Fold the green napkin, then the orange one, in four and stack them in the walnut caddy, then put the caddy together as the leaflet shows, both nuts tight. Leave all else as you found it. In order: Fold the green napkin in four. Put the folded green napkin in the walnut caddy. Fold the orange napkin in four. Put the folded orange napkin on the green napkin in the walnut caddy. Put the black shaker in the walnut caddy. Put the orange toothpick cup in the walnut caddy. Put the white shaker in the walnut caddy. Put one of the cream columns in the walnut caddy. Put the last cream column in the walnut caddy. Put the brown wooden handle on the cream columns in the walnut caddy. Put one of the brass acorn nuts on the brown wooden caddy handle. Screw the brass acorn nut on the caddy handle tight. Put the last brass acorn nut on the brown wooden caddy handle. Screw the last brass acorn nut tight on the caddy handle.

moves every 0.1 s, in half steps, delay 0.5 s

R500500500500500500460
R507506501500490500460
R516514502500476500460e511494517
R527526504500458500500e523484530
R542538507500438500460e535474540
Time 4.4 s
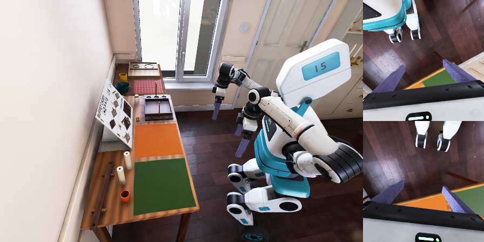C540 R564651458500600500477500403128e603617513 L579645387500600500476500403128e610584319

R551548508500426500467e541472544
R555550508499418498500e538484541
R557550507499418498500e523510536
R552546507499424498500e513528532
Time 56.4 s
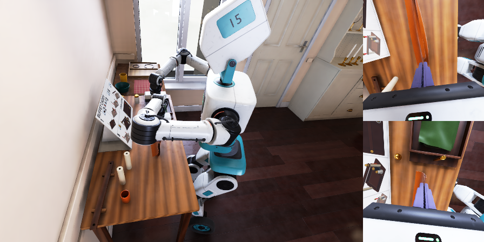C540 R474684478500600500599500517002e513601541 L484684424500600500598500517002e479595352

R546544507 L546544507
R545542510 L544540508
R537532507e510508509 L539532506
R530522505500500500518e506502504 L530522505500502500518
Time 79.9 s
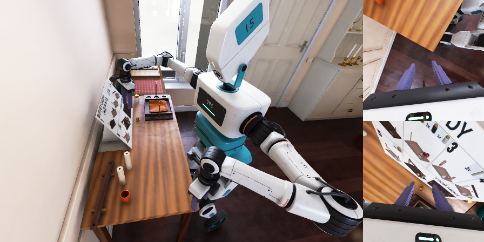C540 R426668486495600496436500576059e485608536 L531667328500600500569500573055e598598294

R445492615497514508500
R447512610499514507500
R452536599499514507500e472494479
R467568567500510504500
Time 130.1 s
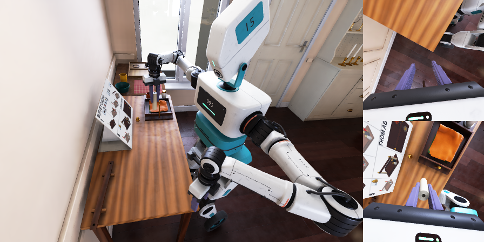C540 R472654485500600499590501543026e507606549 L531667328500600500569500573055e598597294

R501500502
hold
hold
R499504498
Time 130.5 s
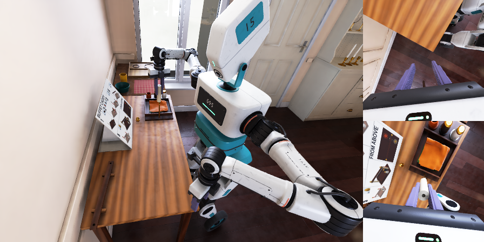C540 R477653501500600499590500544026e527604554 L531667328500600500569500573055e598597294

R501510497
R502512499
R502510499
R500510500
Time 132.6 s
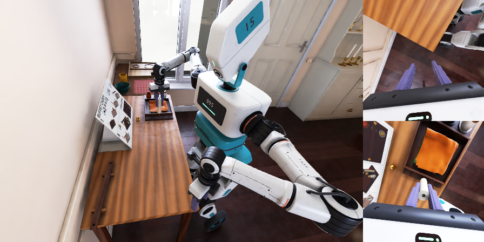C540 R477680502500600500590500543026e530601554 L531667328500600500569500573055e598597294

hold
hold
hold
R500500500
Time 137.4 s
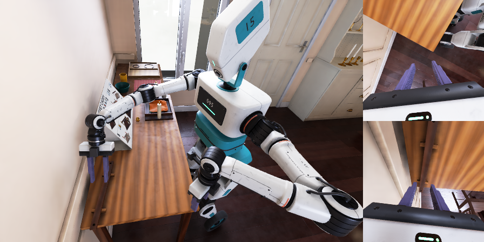C540 R424681354504588452600500508046e465622449 L531667328500600500569500573055e598597294

R498568501
R500568500
R500564500
R500554500
R500544500
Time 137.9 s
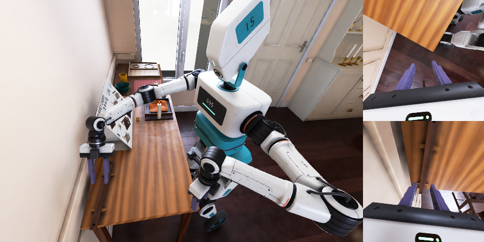C540 R424685355504588452600500508046e465624448 L531667328500600500569500573055e598597294

R500524500
R500508500
hold
R500500500500500500460
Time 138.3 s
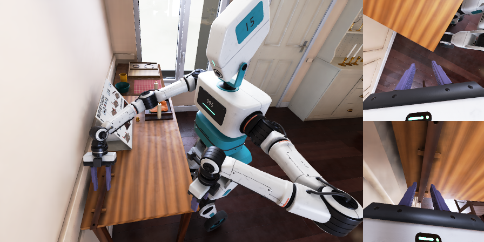C540 R424700355504588452600500508046e468631445 L531667328500600500569500573055e598597294

R500500500500500500460
R500500500500500500460
hold
R500500500500500500460
R500500500500500500475
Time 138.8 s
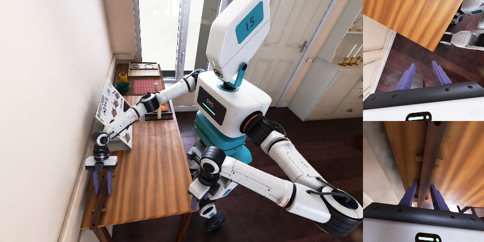C540 R424706355504588452600500508046e470633443 L531667328500600500569500573055e598597294

hold
hold
hold
hold
R500476500
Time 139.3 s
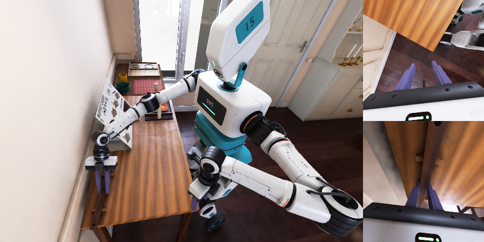C540 R424706355504588452600500508025e470633443 L531667328500600500569500573055e598597294

R500448500
R498418501
R501396502
R503380507
R506378521
R514402557
R522434592
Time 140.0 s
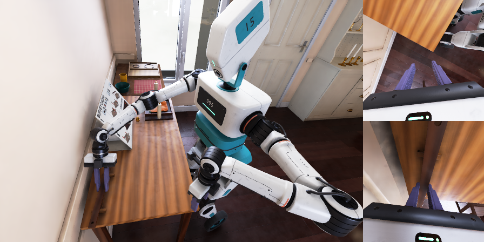C540 R424698355503588452600501508025e468631445 L531667328500600500569500573055e598597294

R529468615499498498500
R533488625499496498500
R535500630500496496500
R533502631
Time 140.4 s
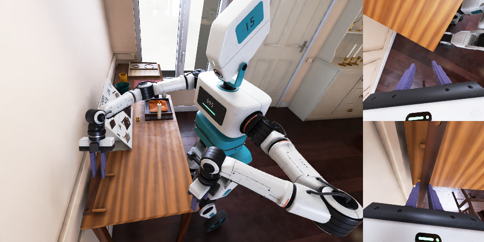C540 R425673358503588452600501508025e463621452 L531667328500600500569500573055e598597294

R533502629501496497500
R534502628
R534500628501496497500
R533502629
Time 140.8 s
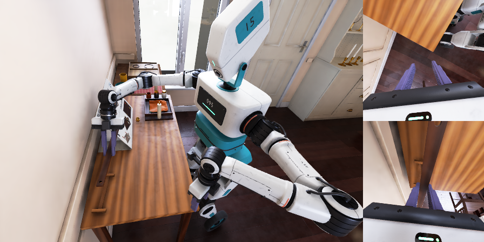C540 R431666383503587451600502509025e459620480 L531667328500600500569500573055e598597294

R532500627501496497500
R532500627
R533500629
R533502629502496499500
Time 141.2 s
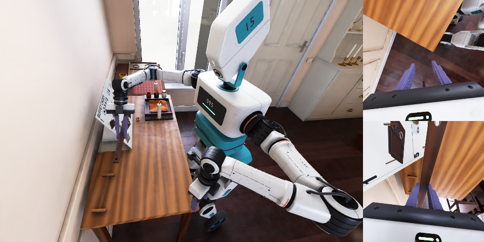C540 R437666408504587452599501510025e465620508 L531667328500600500569500573055e598597294

R533500629
R533498629499496498500
R533500629e600456544
R531500630e595468533
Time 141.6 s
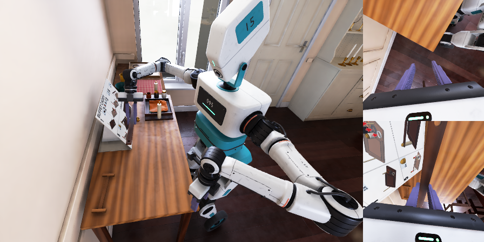C540 R445666439505588452599501512025e481616531 L531667328500600500569500573055e598597294

R530500628502498499500e589468522
R532500627e581472515
R532498627502498499500
R532498627500496500500
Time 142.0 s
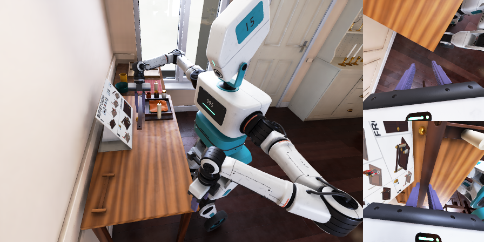C540 R452666464506588452599501514025e503606547 L531667328500600500569500573055e598597294

R533500629
R532500627e539496501
R531502619502498499500e524502501
R525508606e511500500
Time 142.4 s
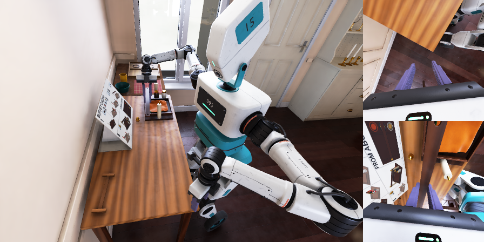C540 R459666495507588452599500515025e523599553 L531667328500600500569500573055e598597294

R519516579e504502500
R511522548
R505516522502498499500
R500506506
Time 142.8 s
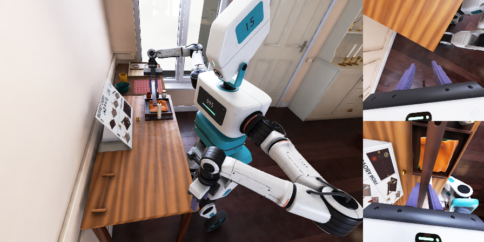C540 R466665523508587452599501517025e535596554 L531666328500600500569500573055e598597294

hold
hold
hold
hold
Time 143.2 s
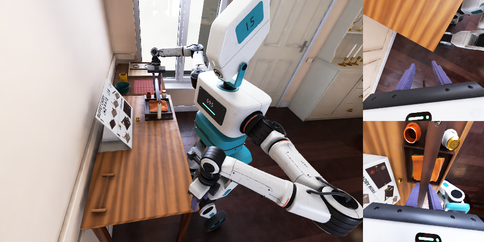C540 R470669538508587452598501518025e537596554 L531667328500600500569500573055e598597294

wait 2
R504502499
R506504498
R504508500
R503510501
R500510500
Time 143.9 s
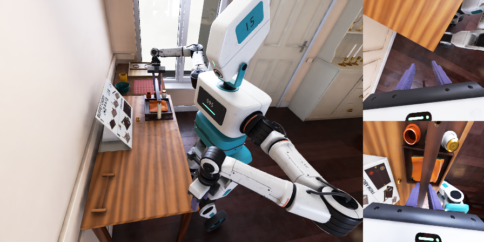C540 R470669538509588453598500519025e536597554 L531667328500600500569500573055e598597294

R500510500
R500510500
R500510500
R500510500
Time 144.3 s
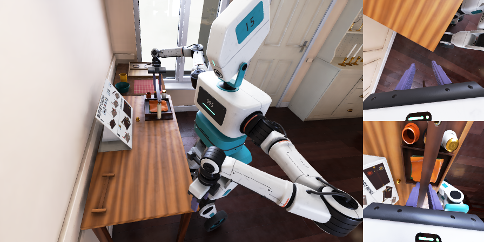C540 R471670538509588453598500519025e537597554 L531667328500600500569500573055e598597294

R500510500
R500510500
R500510500
R500508500
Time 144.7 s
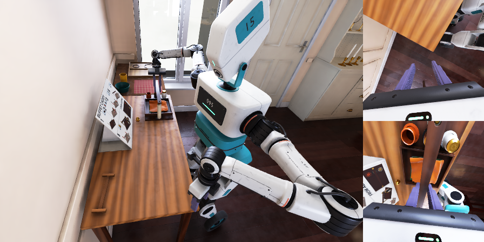C540 R471673538509588452598500518025e537597554 L531667328500600500569500573055e598597294

hold
hold
hold
R500500500500500500517
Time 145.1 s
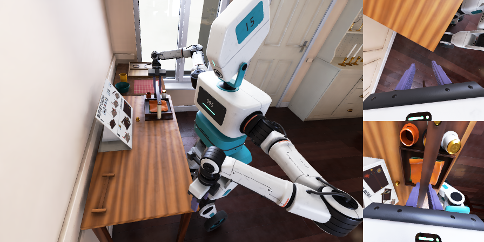C540 R471675538509588452598500518025e536597554 L531667328500600500569500573055e598597294

hold
hold
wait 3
R500488500
R498468501503498501500
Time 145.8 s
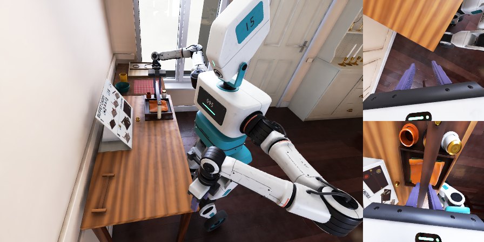C540 R471676538509588453598500519025e536597554 L531667328500600500569500573055e598597294

R479452502507490506503
R448446506512478513500e474504500
R416460510517466521500
R388486515523456530500
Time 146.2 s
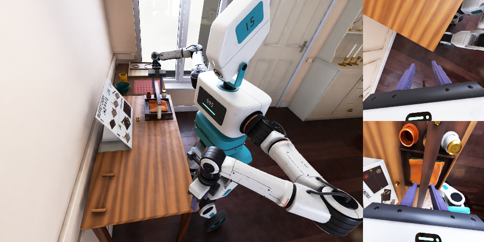C540 R471676538509588453598500519042e536597554 L531667328500600500569500573055e598597294

R375506516526450533500
R370514516527448534500
R369516516528448536500
R366516515528448536500
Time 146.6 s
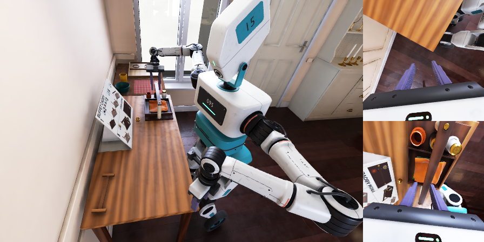C540 R466666539508590458596504527042e534596554 L531667328500600500569500573055e598597294

R366514515528448536500
R366514515529448536500
R363512514529448536500
R363512512528446538500
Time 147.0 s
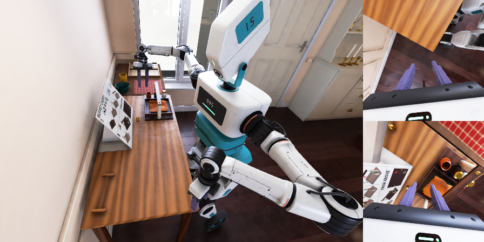C540 R440666542498597476578517560045e516601552 L531667328500600500569500573055e598597294

R371524511528450536500
R382546511526456533500
R409570509520466524500
R448590506512480514500
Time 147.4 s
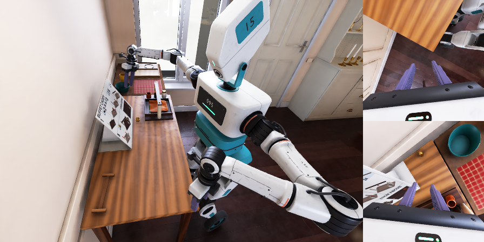C540 R411669545479597490543518588045e500607546 L531667328500600500569500573055e598597294

R478586505506492509500
R493566505504498505500
R500540504
R501518502
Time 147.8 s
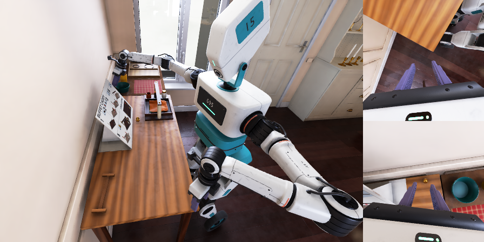C540 R384674547458591496505506600045e486614537 L531667328500600500569500573055e598597294

hold
hold
hold
hold
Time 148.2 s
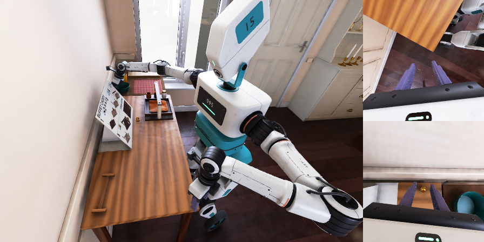C540 R377691547452588497495501600045e481621531 L531667328500600500569500573055e598597294

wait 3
R499512503
R500528504
R499540503
R498546501
R500542500
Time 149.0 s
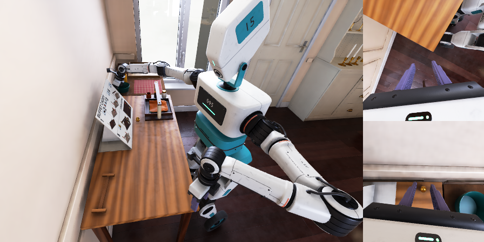C540 R377694547452588498495500600045e481622531 L531667328500600500569500573055e598597294

R500532500
R500516500
R500506500
R500500500
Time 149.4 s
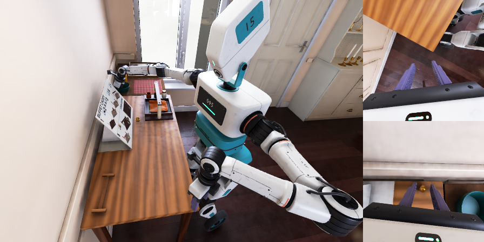C540 R377699548452588498495500600045e479624528 L531667328500600500569500573055e598597294

R500500500500500500460
R500500500500500500460
R500500500500500500460
hold
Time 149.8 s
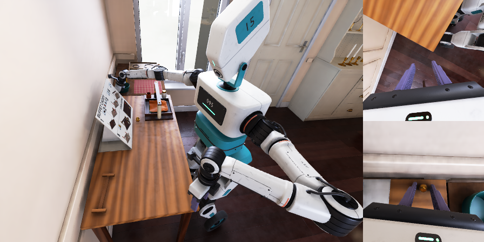C540 R377706548452588498495500600045e477628525 L531667328500600500569500573055e598597294

hold
R500500500500500500472
hold
hold
hold
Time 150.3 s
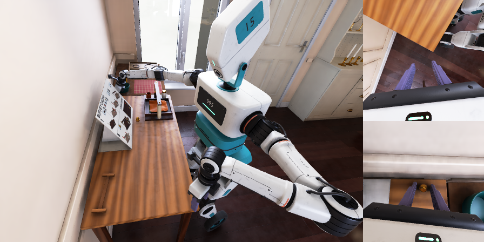C540 R377706548452588498495500600039e477628525 L531667328500600500569500573055e598597294

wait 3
R505478502498496501500
R517456506498492501500
R545440516500478500500
R574434522500464500500
R598434529500452500500
R610438531497446499500
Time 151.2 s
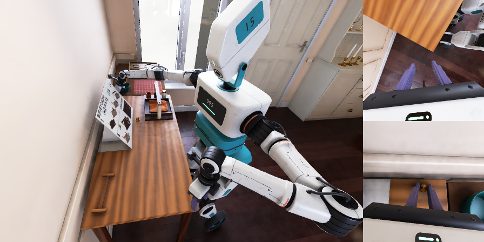C540 R377705548452588497495500600025e477628525 L531667328500600500569500573055e598597294

R615440534497444499500e561430538
R615442534499442498500e554446526
R617442535499442498500e549460519
R618442537497442499500
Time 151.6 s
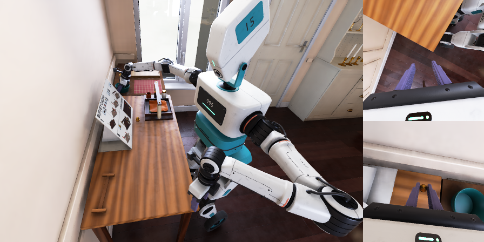C540 R386694551453588491480499598025e488619538 L531667328500600500569500573055e598597294

R618442537497444499500
R619442538499444498500
R619442538500442500500
R617446539500442500500
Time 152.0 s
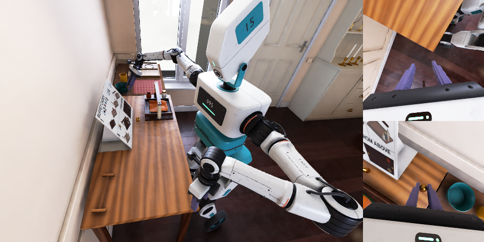C540 R410681559460588473443499582025e503603547 L531667328500600500569500573055e598597294

R614462538499446498500
R604482534499452498500
R567512521499468498500
R530532510499484498500
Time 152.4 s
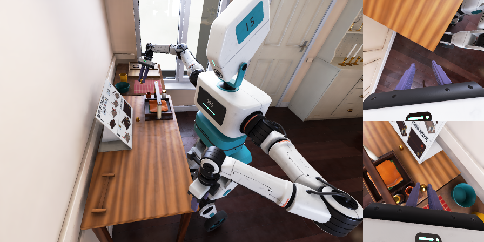C540 R439667568477588458412499547025e511597550 L531667328500600500569500573055e598597294

R510528503
hold
hold
hold
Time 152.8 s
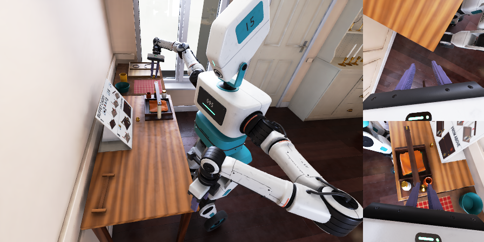C540 R461661576493588452401499512025e514596550 L531667328500600500569500573055e598597294

hold
R498504501
R499510498501500502500
R499512498
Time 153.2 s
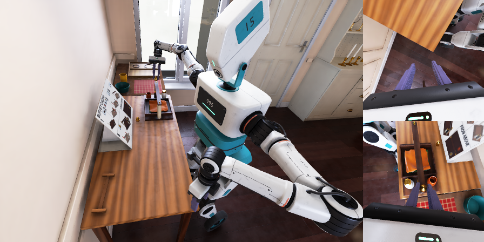C540 R463665576496588452400500508025e513598550 L531667328500600500569500573055e598597294

R502510499
R500510500
R498510501
R498508501
hold
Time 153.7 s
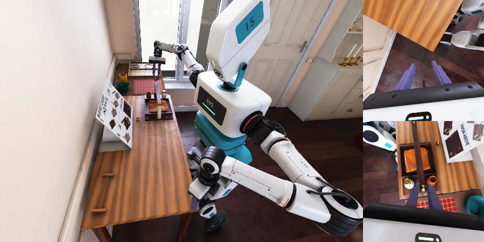C540 R463666576496588452400500508025e513598551 L531667328500600500569500573055e598597294

hold
R498502501500500500514
hold
hold
